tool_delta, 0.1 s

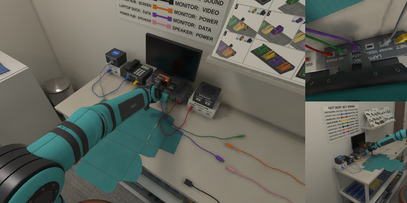R 84 689 695, 42 64 64, -84 0 55, 23. Camera 1555, 2 73 68, 100 -3 0

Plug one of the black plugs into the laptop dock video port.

R497489465496502497500
